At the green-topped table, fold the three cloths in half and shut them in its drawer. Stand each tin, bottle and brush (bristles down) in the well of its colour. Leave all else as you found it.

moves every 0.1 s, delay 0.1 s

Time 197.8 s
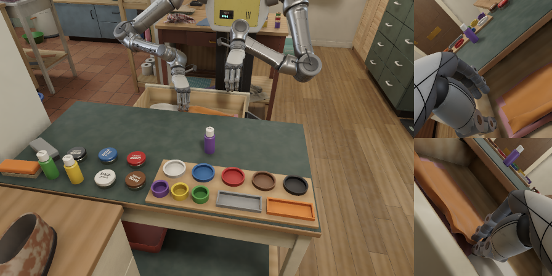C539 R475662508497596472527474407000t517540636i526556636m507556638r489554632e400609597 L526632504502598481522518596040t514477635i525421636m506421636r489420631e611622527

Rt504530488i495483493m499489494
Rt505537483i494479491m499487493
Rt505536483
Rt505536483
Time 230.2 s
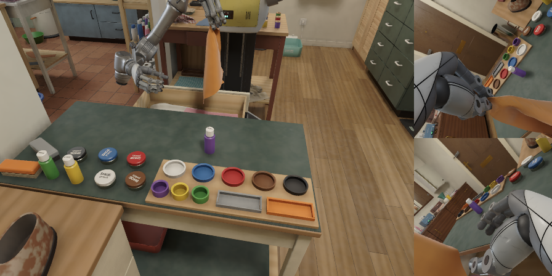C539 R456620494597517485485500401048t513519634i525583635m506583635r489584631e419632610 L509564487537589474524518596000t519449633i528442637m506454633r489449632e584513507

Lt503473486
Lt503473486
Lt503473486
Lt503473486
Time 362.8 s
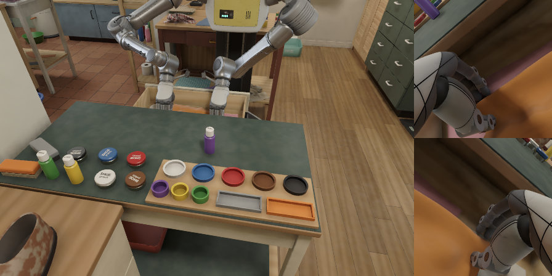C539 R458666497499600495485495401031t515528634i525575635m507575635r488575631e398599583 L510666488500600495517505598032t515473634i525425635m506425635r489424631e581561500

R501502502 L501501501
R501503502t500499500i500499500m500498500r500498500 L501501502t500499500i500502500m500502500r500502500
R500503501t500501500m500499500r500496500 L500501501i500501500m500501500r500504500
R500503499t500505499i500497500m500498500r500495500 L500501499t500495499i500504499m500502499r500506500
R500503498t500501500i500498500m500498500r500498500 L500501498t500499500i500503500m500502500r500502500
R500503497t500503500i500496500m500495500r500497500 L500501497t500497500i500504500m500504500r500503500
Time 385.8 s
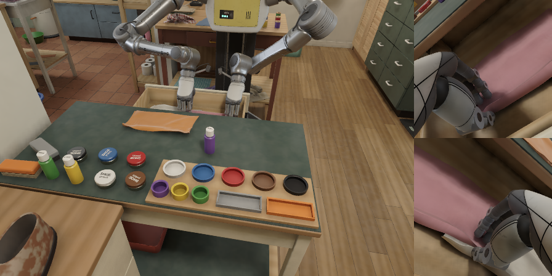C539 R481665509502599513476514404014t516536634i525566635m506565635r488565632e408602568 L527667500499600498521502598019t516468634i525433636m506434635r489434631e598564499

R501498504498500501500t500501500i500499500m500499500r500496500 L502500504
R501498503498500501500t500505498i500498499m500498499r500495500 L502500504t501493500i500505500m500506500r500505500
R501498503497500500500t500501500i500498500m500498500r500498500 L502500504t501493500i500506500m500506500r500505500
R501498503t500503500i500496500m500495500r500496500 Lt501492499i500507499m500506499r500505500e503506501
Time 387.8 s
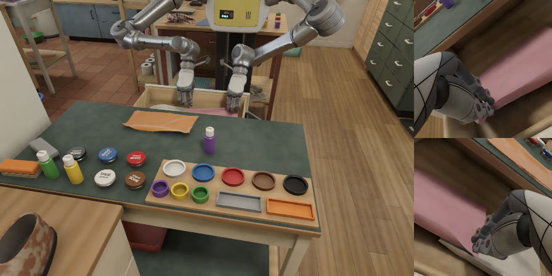C539 R481657511504600503476504403000t517544636i525554635m506554636r488554631e405600570 L527658502497600500521500598000t517458635i525446636m506446636r489449632e605561499

Lt502484495
L501499501t502484495
Lt502484495
Lt502484494
Lt502484494
Lt502484494
Lt502484495
Lt502484495
Lt502484495
Lt502484495
Lt502484495
Lt502484495
Lt502484495
Lt502484495
Lt502484494
Lt502484494
Lt502484494
Lt502484495
Lt502484495
Lt502484495
Lt502484495
Lt502484495
Lt502484495
Lt502484495
Lt502484495
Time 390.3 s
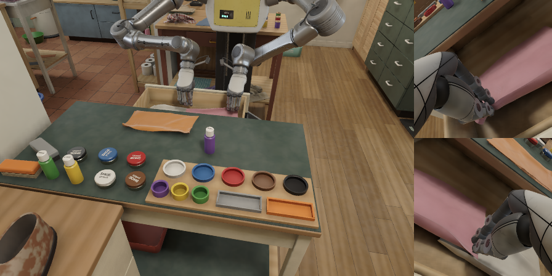C539 R481657511504600503476504403000t517543636i525553635m506555636r488555631e405600570 L527658502497600501521500598000t517458635i525446636m506446636r489449632e605561499

Lt502484494
Lt502484494
Lt502484494
Lt502484495
Lt502484495
Lt502484495
Ri501504501 L501500501t502484495
R502500500499500502500t500501499m500502500r500502500 L500503503499499499500t502484495
R503501498499500504500t501503499i500501500m500500499r500501500 L500507505499498497500t502484495e487506500
R502502497499500503500t500499499i500505501m500503500r500504500 L501511507t502484495e488507500
R500504496t500502499i500503500m500501500r500500501 L501513509t502484495
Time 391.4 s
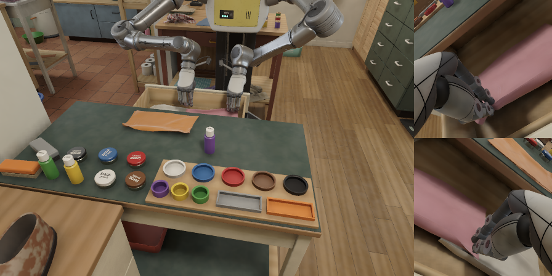C539 R481657510501600502476503403000t517543635i525554636m506556635r488556631e406600569 L527659503499600500519500598000t517458635i525446636m506446636r489449632e602563499

R500506496t500499499i501506501m500504500r500503500 L502512509t502484494
R500505496t500501500i500502500m501500500r501500500 L502510508t502484495
R499506497t500498499i500505500m500503500r500503500 L501507504t501489496i499505498m500501498r500497500
R499507497t500501500i501505501m500501500r500501500 L500503499t501493498i500502499m500501499
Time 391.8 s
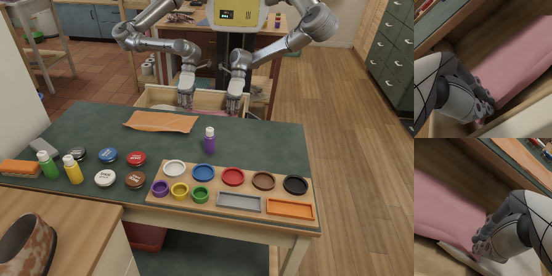C539 R481660509501600502476502403000t517542635i524554636m506558635r489559631e407601569 L528665506500600500519500598000t517458635i525446636m506446636r489449632e601567499

R500507498t500498499i501507500m500504500r500504500 L499500496t500500499i500495500m500496499r500492500
R500507499t499495500i501509500m500506500r500506500 L500499495t500498499i499499499m500499499r500496500
R500507500t499491500i500511500m500509500r500509500 L500498494t500501499i499495499m501495499r500494500
R501507500t498489500i500513500m500510500r500510500 L500499495t500501499i500497499m500498500r500498500
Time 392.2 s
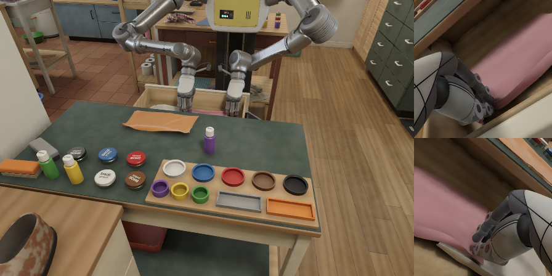C539 R480663507501600502476502403005t517540634i525559636m507562635r489563631e407602569 L527666505500600500519500598000t517457635i525442636m506443635r489442631e601568500

R501505501t498489500i500513500m500510500r500510500 L500500496t499505500i500494500m500495501r500495500
R501504503m500507500r500507500 L500501498t499507500i500493500m500493500r500493500
R501503503t499494500 L500503499t498509500i500491500m500490500r500491500
R501503502t499495500r500502500 L500504500t498510500i500491500m500489500r500491500
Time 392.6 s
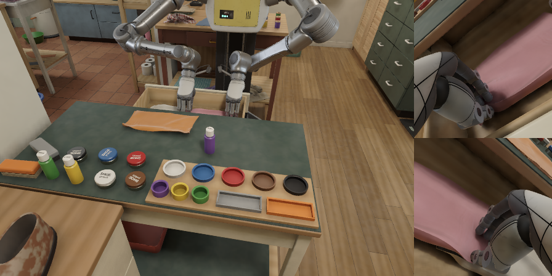C539 R480666507501600502476502403029t515529634i525574636m507574635r489574631e407603570 L527666502500600500519500598008t517462634i525437635m506438635r489437631e601568500

R501503501t499496500 L501504500t498511500i500490501m500489501r500490500e497501500
Li500492501r500492500
Rm500502501 L501502501i500492501m500492501
Rt500500501 Li501493501m500494501
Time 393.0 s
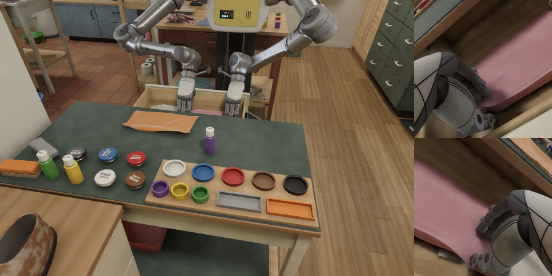C539 R481666508501600501476501403034t514525634i525575635m506574635r489576631e408604570 L527667502500600499519501598030t515474634i524427635m506427635r489425631e600568500

Rt500501500 Lm500494501
Li501495501
Ri501501500m500502501 Li500495501
hold
Rt500502500i500499500m500500501r500499500 Lt500498500i500499500m500499501r500502500
Rt500503500m500499500r500495500 L501502501t500499500r500503500
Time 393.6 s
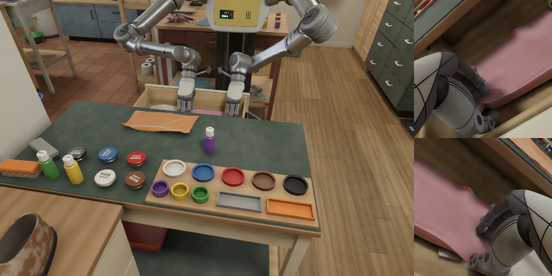C539 R481666508500600501476501403033t514526634i525575635m506575635r489576631e408604570 L527667503499600499519501598036t514475634i525424635m506422635r489423631e600568500

R501501502t501508499i500496500m500498500r500494500 L501502502t500495499i500502500m500501500r500504500
R501501504t501512497i500493499m500497499r500494500 L502502503t500499500i500500501r500501500
R502501504t501510497m500497499 L502502504t501496500i500504500m500504500r500503500
R502501504t500507499i499494499m500497500r500497500 L502502505i500505500r500503500
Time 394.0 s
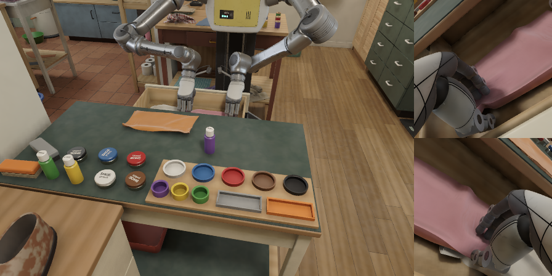C539 R481666508501600501476501403024t516533633i525573635m506572635r489570631e407604570 L527667503499600499519501598033t515472634i525424635m506423635r489427631e600568500

R502501504t499503500m500498500 L502502505t501497501i500506500m500505501r500505500
R501501504t499502500i500496499r500498500 L502502505t500497500i500505500m500504500r500504500
R501501504t499503499i500496499m500498500r500498500 Lt501496500i500506500m500505500r500504500
R501500504t499503499i500496499m500498500r500498500 L502502504t501495500i500506500m500505500r500504500
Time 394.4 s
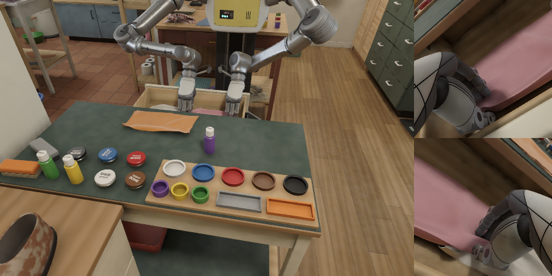C539 R481666509501600501476501403014t517539632i524568634m506569634r489567631e407604570 L527667504499600499519501598025t515469634i525428636m506428635r489431631e600569500

R501500504t499503499r500498500 L502502504i500506500m500504500r500504500
R501500503t499502500i500497500m500499500e502504502 L502502504t501496500i500506499m500505500r500503500
R502499503t499502500m500499500r500499500 L501502504t501496500i500507499m500505500r500504500
R502499503t499502500m500498500r500499500 L501501504t501496500m500505500
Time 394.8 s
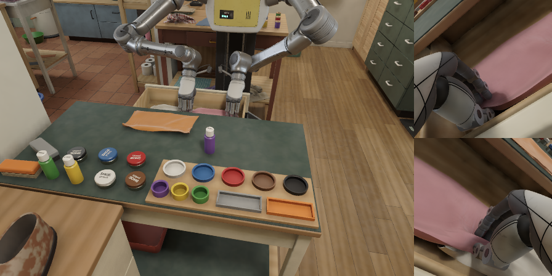C539 R481666510500600502476502403009t517541632i524565634m506567634r489565631e407605571 L528667505499600499519501598014t516464634i525434636m506433635r489436631e601569500

R501499504t499503499i500497499r500498500 Lt501496500i500504500m500504500r500504500
R501499503t499503499m500498500 L502500503t501496500i500504500m500504500r500505500
R501499503t499503500m500498500r500498500 Lt501495500i500504500m500504500r500505500
Rt499502500 Lt501495500i500505500m500505500r500506500
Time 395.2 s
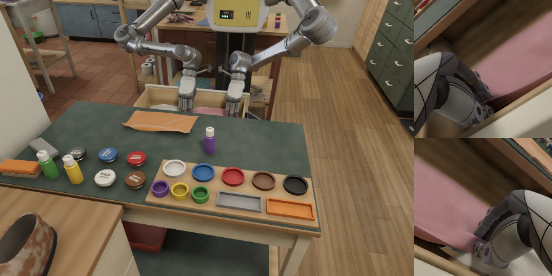C539 R481666511501600502476502403006t517543631i525563634m506566634r489563631e407605572 L528667505500600499519501598004t517460635i525440635m506439635r489441632e601569500

R501499501t499502500i499498500m500498500 Lt501494500i500506500m500505500r500506500
Rt499503499i499497500m500498500r500499500 Lt501493499i499506499m500505500
Rt499503499 Lt501497499i499507499m500506500
R501498500t500504499i500497500m500497500r500498500 L501499501t501495498i499503499m500504499
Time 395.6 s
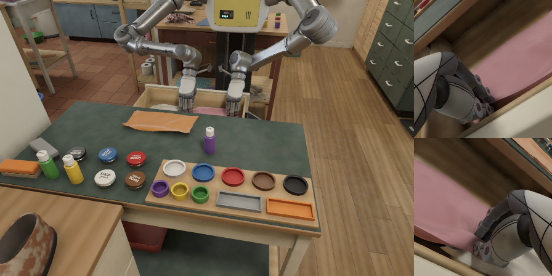C539 R482666512501600502476502403004t517543632i524562634m506565635r489562631e407605572 L528667506500600499519501598000t517460636i526444636m507443636r489448632e601569500

R500495500t500504499m500497499 L501497501t502488497i499506498m500503498
R500493500499499500500t500505499i500497499r500498500 L501494500500500501500t502483496i498506498m500503498
R500491500499499499500t500505499i500496499m500497499r500498500 L500491499t503480494i498507497m499504497
R501490500499499499500t500505498 L500489499500501501500t502481494m499506497
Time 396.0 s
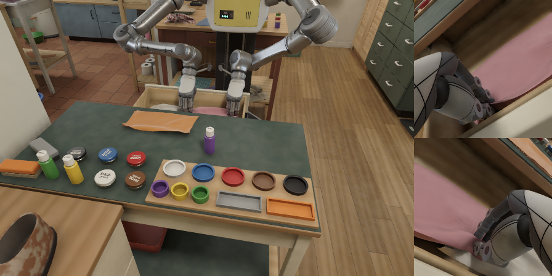C539 R481665511501600501477501403003t517543632i524561634m506563635r489560631e407604572 L528665506499600500519500598000t517460636i525446636m507443637r489448632e601568500

R500489500499499499500t500506498 L500488499500501501500t502482494e504487498
R500489500499499499500t500506498i499496499m500497499r500499500 L501488499501501502500t502483494
R500490499499499499500t500506498 L501490499t502483494
R501492499499499499500t500506498 L501492499t502483495
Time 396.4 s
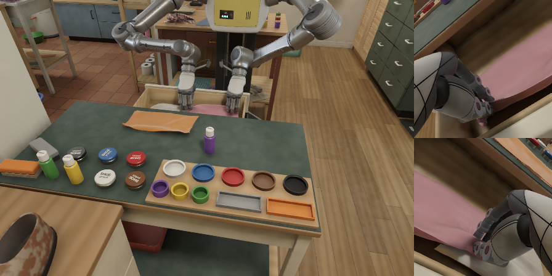C539 R481661511502600500478501402003t517543633i525561635m506562635r489558631e405602572 L528661505497600500520500598000t517458636i526444636m506444636r489448632e603564499

R501494500t500507498 L500494500t502483495
Rt500507498 Lt502483495
Rt500507498i500495498m500497499 Lt502483494
Rt500507498r500499500 L501499500t502484494
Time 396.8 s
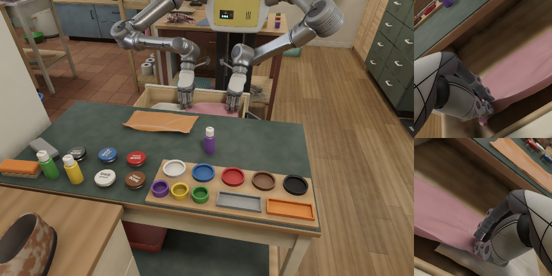C539 R481658511503600499479500402003t517543633i524561635m507562635r489558631e405601572 L527659504497600501520500598000t517457636i526444636m506444636r489448632e604562499

Rt500507498 Lt502484494
Rt500507498 Lt502483494
Rt500507498 Lt502483495
Rt500507498 Lt502483495
R501498500t500507498 L501499501t502483495
R501496500t500508497m500496499 L501497500t502483494
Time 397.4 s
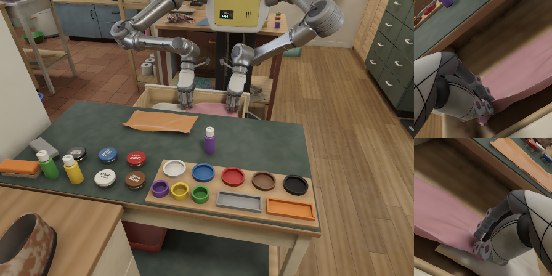C539 R481658511503600499479500402002t517543633i525560634m507562635r489557631e405601572 L528658504497600501520500598000t517457636i526444636m506444636r489448632e604562499

R500494499t500508497 L500494499t502484494
R500492499t500508497i499495499r500499500 L500492498t502484494
R500490498t500508498 L500490497t502484494
R500489497t500508498 L500489497t502483495e501490500
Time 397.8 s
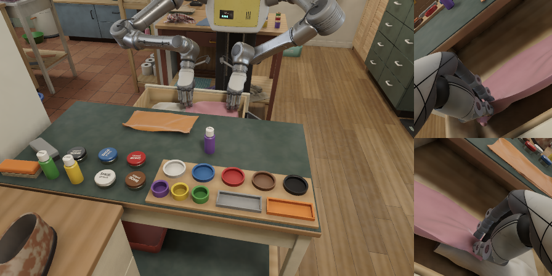C539 R481656510503600499479500402002t517543633i525560635m507562635r489557631e404600571 L527656503497600501520500598000t517457636i526444636m506444636r489448632e604561499

R500489497t500509497i499495498e500495496 L500489497500500501500t502483495e502489500
R501489498t501509497i499494498m499495499r500499500e499498496 L500490497t502483495e502490500
R501492499t501509497 L501492498t502484494
R500492498t501509497 L500491498t502484494
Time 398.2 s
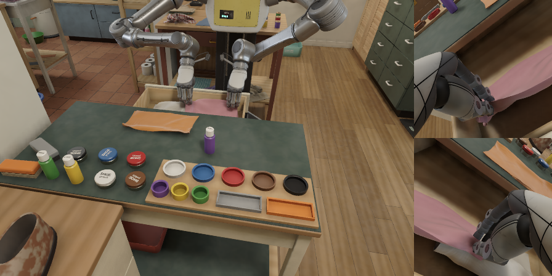C539 R481652509503600499479500402002t517543634i525560635m506561636r489556631e404598570 L527652502496600501520500598000t517457636i526444636m506444636r489448632e605557499

R500496500t501510497r500499500 L501495500t502484494
R501497500t501510497i499494498 Lt502483495
Rt501510497 Lt502483495
Rt501510497m500495498 Lt502483495
